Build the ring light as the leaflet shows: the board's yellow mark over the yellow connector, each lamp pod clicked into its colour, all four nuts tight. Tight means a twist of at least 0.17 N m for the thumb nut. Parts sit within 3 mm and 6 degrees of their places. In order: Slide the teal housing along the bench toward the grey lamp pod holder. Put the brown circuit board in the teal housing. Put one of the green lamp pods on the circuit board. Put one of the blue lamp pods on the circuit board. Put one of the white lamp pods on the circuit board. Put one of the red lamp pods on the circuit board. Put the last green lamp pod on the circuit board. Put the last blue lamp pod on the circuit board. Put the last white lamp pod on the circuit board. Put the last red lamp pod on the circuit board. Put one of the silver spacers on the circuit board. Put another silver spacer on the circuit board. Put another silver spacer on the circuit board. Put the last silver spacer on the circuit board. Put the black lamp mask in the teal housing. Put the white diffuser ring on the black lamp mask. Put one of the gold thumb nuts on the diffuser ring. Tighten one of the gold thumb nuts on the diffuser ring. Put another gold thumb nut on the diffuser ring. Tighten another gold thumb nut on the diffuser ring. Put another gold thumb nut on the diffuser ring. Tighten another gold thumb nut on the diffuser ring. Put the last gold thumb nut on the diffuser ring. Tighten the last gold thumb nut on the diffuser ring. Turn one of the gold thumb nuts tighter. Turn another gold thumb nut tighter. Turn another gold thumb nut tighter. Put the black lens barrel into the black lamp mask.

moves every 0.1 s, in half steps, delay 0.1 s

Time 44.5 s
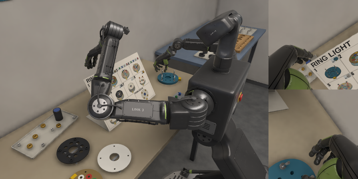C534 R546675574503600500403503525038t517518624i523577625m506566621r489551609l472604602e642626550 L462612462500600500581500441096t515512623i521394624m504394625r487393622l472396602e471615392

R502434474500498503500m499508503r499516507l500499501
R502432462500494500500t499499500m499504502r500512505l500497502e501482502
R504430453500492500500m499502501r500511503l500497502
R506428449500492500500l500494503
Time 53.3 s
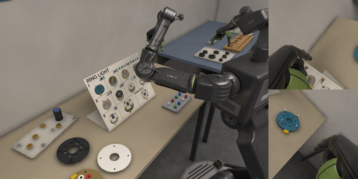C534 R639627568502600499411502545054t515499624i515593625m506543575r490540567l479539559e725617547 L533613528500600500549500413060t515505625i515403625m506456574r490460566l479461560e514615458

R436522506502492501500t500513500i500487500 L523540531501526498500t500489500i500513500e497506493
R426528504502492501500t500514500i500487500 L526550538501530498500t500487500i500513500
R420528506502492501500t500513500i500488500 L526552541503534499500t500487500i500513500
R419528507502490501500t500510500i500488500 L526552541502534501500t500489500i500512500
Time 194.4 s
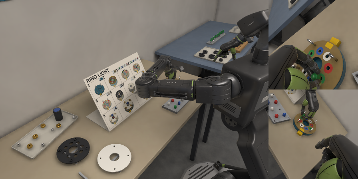C534 R641645542499600499402499522072t515488623i515605624m507544575r490540566l479539560e738617531 L560682540496600502444499417009t515466624i524443625m506441625r490458558l478459552e513633452

L499504497
L499504497
L499504497
L499504497
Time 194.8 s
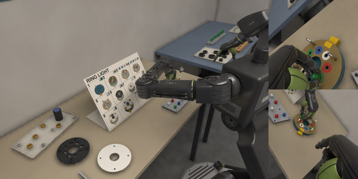C534 R641645542499600499402499522072t515488623i515605624m507544575r490540566l479539560e738617531 L560683539496600502445499417009t515466624i524443625m506441625r490458558l478459552e513634452

L499504497
L501504498e501496503
L501504498
L499506497
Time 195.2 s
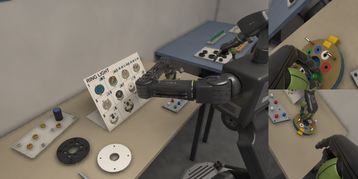C534 R641645542499600499402499522072t515488623i515605624m507544575r490540566l479539560e738617531 L560685539496600502444499417009t515466624i524443625m506441625r490458558l478459552e513634452

hold
hold
hold
hold
hold
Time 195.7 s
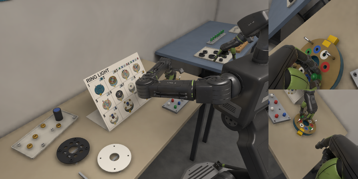C534 R641645542499600499402499522072t515488623i515605624m507544575r490540566l479539560e738617531 L560685539496600502445499417009t515466624i524443625m506441625r490458558l478459552e513634452

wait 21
L499494497
L499492497
L499492497
hold
L501492498
hold
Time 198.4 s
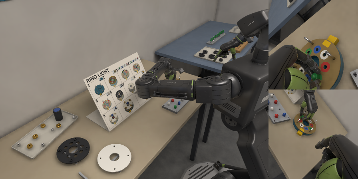C534 R641645542499600499402499522072t515488623i515605624m507544575r490540566l479539560e738617531 L560685539496600501445499417009t515466624i524443625m506441626r490458558l478459552e513634452

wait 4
L499494497
hold
hold
hold
L499498497
hold
hold
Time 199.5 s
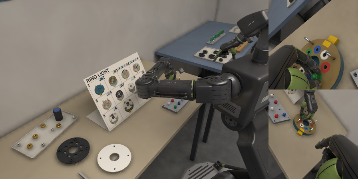C534 R641645542499600499402499522072t515488623i515605624m507544575r490540566l479539560e738617531 L560685539496600502445499417009t515466624i524443625m506441626r490458558l478459552e513634452

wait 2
Lt499497500m500503499
Lt500499500i500499500m500500501
Lt500502500i500498500m500498500
Lt500504499i500495500m500496499
Lt500509500i500490500m500491499r500500502l500500502
Lr500500503l500500503
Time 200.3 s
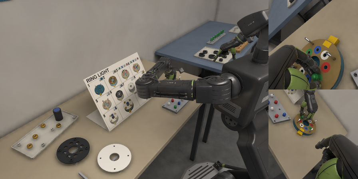C534 R641645542499600499402499522072t515488623i515605624m507544575r490540566l479539560e738617531 L560685539496600502445499417015t515469624i524440625m506437626r490458558l478459552e513633452

Lt500504501m500495500r500500504l500500503
Lr500500503l501502504
Lm500501500
Lr500500502l501501503
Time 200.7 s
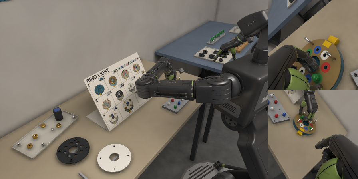C534 R641645542499600499402499522072t515488623i515605624m507544575r490540566l479539560e738617531 L560685539496600502445499417028t515475625i524432625m506431626r490458562l478460557e513633452

L499494497
L499486497r500500502
L499472497r500501501l500500501
L499458497
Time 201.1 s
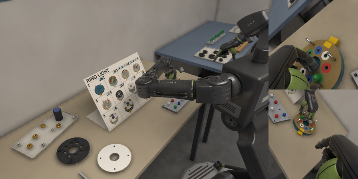C534 R641645542499600499402499522072t515488623i515605624m507544575r490540566l479539560e738617531 L560683539496600502445499417028t515474625i524432625m506432626r490458564l479461559e513633452

L502454494500502500500r500501501
L503458488498506499500
L509468479498514499500r500501501
L514482466499522497500r500501501
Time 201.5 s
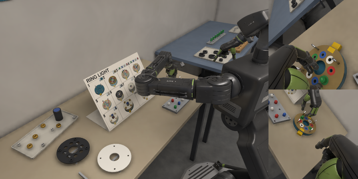C534 R641645542499600499402499522072t515488623i515605624m507544575r490540566l479539560e738617531 L561674538497600501442499419028t515474625i524432625m506432626r490459565l479461560e512629452

L519492460499528497500
L519498455498530499500
L520498454498532499500
L520498454499532497500
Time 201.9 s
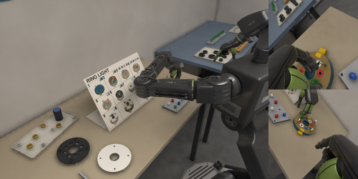C534 R641645542499600499402499522072t515488623i515605624m507544575r490540566l479539560e738617531 L565673529498600501426499433028t515474625i524432625m506432626r490460566l479461560e511630449

L520498454499532497500e495500485
L520500454499532497500
L519502460497530498500
L515504469497524498500
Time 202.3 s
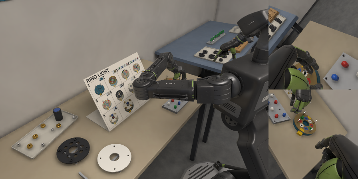C534 R641645542499600499402499522072t515488623i515605624m507544575r490540566l479539560e738616531 L569673519500600501412500453028t515474625i524432625m506432626r490460566l479461560e510630445

L511512479498516499500
L508526484500508500500
L505530489
L502524494
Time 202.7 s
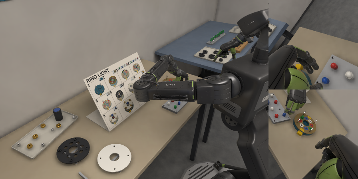C534 R641645542499600499402499522072t515488623i515605624m507544575r490540566l479539560e738616531 L572677515500600500407500463028t515474625i524432625m506432626r490460566l479461560e510633445

L501514498
hold
hold
hold
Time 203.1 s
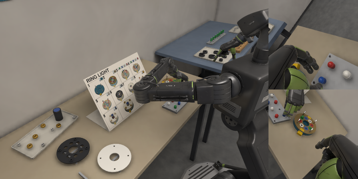C534 R641645542499600499402499522072t515488623i515605624m507544575r490540566l479539560e738616531 L572680515500600500407500462028t515474625i524432625m506432626r490460566l479461560e511635444

hold
hold
hold
L499498497
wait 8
L499504497
L498510496
L497516498
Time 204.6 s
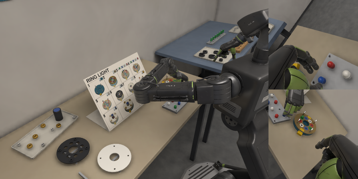C534 R641645542499600499402499522072t515488623i515605624m507544575r490540566l479539560e738616531 L572681515500600500407500462028t515474625i524432625m506432626r490460566l479461560e511635444

L497520498
L498520496
L498518496
L499514497
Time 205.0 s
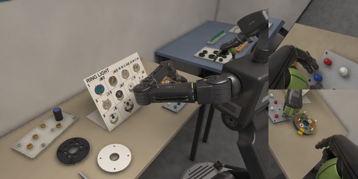C534 R641645542499600499402499522072t515488623i515605624m507544575r490540566l479539560e738616531 L571685515501600500407500462028t515474625i524432625m506432626r490460566l479461560e511637444

L501510498
hold
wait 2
Lt500494500i500504501m500506500
hold
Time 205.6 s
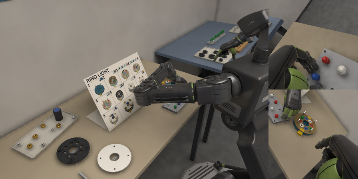C534 R641645542499600499402499522072t515488623i515605624m507544575r490540566l479539560e738616531 L571687515500600500407500462028t515475625i524432625m506432626r490460566l479461560e511638443

Lt500494500i500505500m500506500
Lt500494499i500507499m500506499
Lt500494500i500507500m500506500
Li500506500m500505500
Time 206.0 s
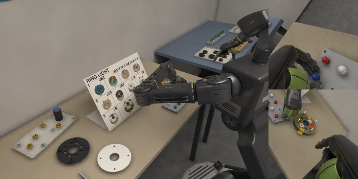C534 R641645542499600499402499522072t515488623i515605624m507544575r490540566l479539560e738616531 L571687515500600500407500462014t515468625i524438626m506439625r490460566l479461560e511638443

Lt500501500i500506500m501500500
Lt500497499i500502499m500502499
Lt501492498i499503499m500504498r500500499l500500499
Lt501487496i499504498m499507497r500500497l500500497
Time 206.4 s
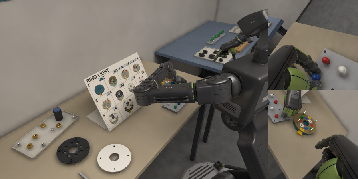C534 R641645542499600499402499522072t515488623i515605624m507544575r490540566l479539560e738616531 L571687515500600500407500462010t515467625i524443626m507441626r490460566l479461560e511638444

Lt501489497m500505498l501500497
Lm500505498r500500497
Lr500500497l501499498
Ll500500498
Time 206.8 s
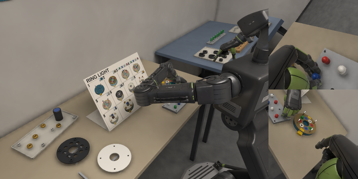C534 R641645542499600499402499522072t515488623i515605624m507544575r490540566l479539560e738616531 L571687515500600500407500462008t515465625i524443626m506442626r490460563l479461557e511638443

Lr500500497l500500498
L499494497r500500497l500500498
L500488496
L500480496
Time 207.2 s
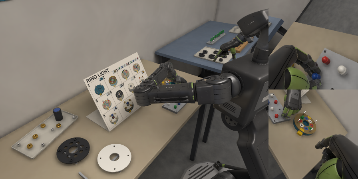C534 R641645542499600499402499522072t515488623i515605624m507544575r490540566l479539560e738616531 L571687515500600500407500462008t515465625i524443626m506442626r490460560l479460554e511638443

L499476497r499499499l500499498
L501474498e497482505
L500470500
L499462502r500499499l500499499
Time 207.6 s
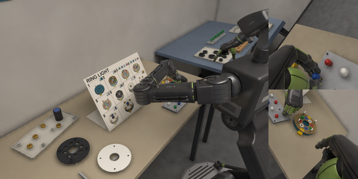C534 R641645542499600499402499522072t515488623i515605624m507544575r490540566l479539560e738616531 L571682515500600500407500462008t515465625i524443626m506442626r490459558l479459552e510635444

L498450503
L489456521
L474468545r500499499
L465482561498500499500
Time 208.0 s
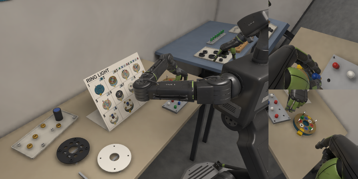C534 R641645542499600499402499522072t515488623i515605624m507544575r490540566l479539560e738617531 L570673517500600500407500462008t515465625i524443626m506442626r490459557l478458551e510632446

L463492569
L462496571e523494553
L462498571t501489496i498505498m499506497r500499500
L464500563t501487496i498506498m499507497
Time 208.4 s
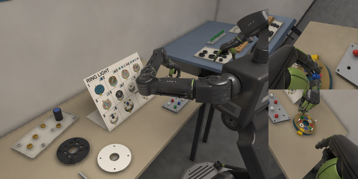C534 R640645543499600499402499522072t515488623i515605624m507544575r490540566l479539560e738616531 L562671532501600499407501462008t515465625i524443626m506442626r490458556l478458551e515631457

L471504553r500499499
L480512535
L488522518t501489497i499506498m500506498
L494528506t501491497i499505498m500505498
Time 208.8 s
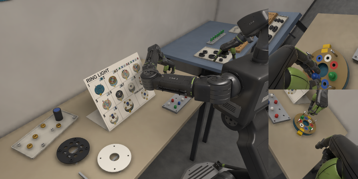C534 R641645542499600499402499522072t515488623i515605624m507544575r490540566l479539560e738616531 L556673544501600499407501463008t515465624i524443626m506442625r490457556l478458551e520631466

L500530500
L501526498e501508498
L500520496
L499508497
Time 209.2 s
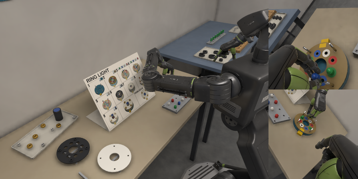C534 R641645542499600499402499522072t515488623i515605624m507544575r490540566l479539560e738617531 L556680546501600499407500462008t515465624i524443625m506442626r490457556l478458551e521633467

L499502497
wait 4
L499498497
L499500497503500499500
L498500499t500491498
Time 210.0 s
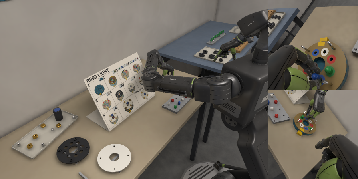C534 R641645542499600499402499522072t515488623i515605624m507544575r490540566l479539560e738617531 L555681546501600499407500462008t515465624i524443625m506442626r490457556l478458551e521634466

L497500498504500500500
L497500498504500500500
L497500498504500500500
hold
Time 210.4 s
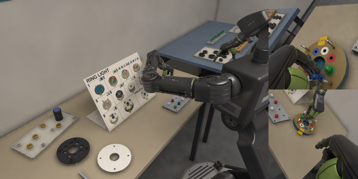C534 R641645542499600499402499522072t515488623i515605624m507544575r490540566l479539560e738617531 L555682546501600502407501462008t515466625i524443625m506442626r490457556l478458551e521635465

L499498497503500499500
hold
hold
hold
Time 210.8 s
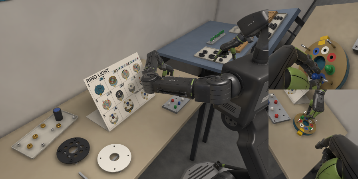C534 R641645542499600499402499522072t515488623i515605624m507544575r490540566l479539560e738617531 L555682546501600504407502462008t515466625i524443625m506442626r490457556l478458551e520635465

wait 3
L499500497
L500502496
L500502496
L499502497t499490497i499504499
L499504497
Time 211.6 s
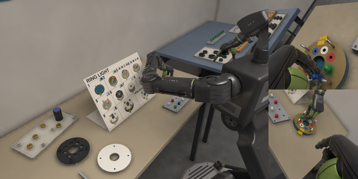C534 R641645542499600499402499522072t515488623i515605624m507544575r490540566l479539560e738617531 L555682546501600504407502462008t515466625i524443625m506442626r490457556l478458551e520635464

L499504497
L499504497
L499504497
L499504497
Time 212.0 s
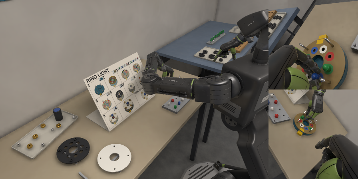C534 R641645542499600499402499522072t515488623i515605624m507544575r490540566l479539560e738617531 L555684546501600504407502462008t514465625i524443626m506442626r490457556l478458551e520636464

L499504497
L499504497
L497504498
Lt500489497
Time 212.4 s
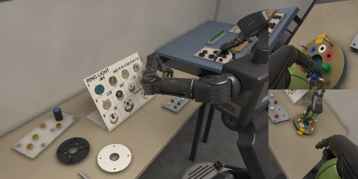C534 R641645542499600499402499522072t515488623i515605624m507544575r490540566l479539560e738617531 L555685546501600504407502462008t514465625i524443626m506442626r490457556l478458551e521637464

L499502497t500488496i499506498m500506497
Lm500507497
Lt501488496
hold
Lt500492498i499504499m500505498
Lt500498499i500501499m500502499
Lt500501500i500499500m500499500
Lt500503500i500496500m500497500
Lt500505500i500494500m500495500r500500501
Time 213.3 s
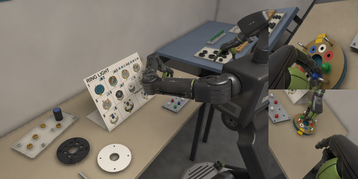C534 R641645542499600499402499522072t515488623i515605624m507544575r490540566l479539560e738617531 L555685546501600504407502462009t515465624i524442626m506441626r490457556l478458551e521637464

Lt500512500i500488500m500489500r500501502l500501501
Lt500513500i500491500m500492500r500502506l500502505
Lt500512500m500496500r500501504l500501504
Lt501508500i500499500r500501507l500501503
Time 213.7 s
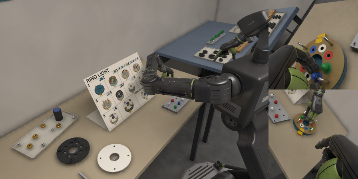C534 R641645542499600499402499522072t515488623i515605624m507544575r490540566l479539560e738617531 L555685546501600504407502462027t515473624i524432626m506431626r490458558l478460553e521637464

Li500501500r500501505l501502503
Ll501501503
Lt501501501
L498498496l500500502
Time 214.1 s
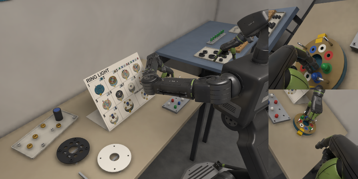C534 R641645542499600499402499522072t515488623i515605624m507544575r490540566l479539560e738617531 L555685546501600504407502462033t515479624i524431626m506431626r490460565l479461558e521637464

L499492497t501500501
L499480497t501499501l500500501
L498464499t500497500
L500454496t499496500
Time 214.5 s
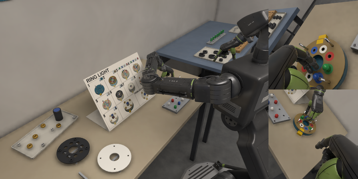C534 R641645542499600499402499522072t515488623i515605624m507544575r490540566l479539560e738617531 L555683546501600504407502462032t516478625i524431626m506431626r490460566l479462559e520636464

L506456483500502500500
L512464467498506499500e485480483
L521478445498508499500
L529490426497510501500
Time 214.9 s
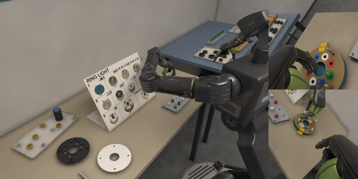C534 R641645542499600499402499522072t515488623i515605624m507544575r490540566l479539560e738617531 L557674541501600503406502465029t515475625i524431626m506431626r490460566l479461559e518632462

L533492419497512501500
L534494417498512499500
L534496417498512499500e481498452
L533496419497512501500
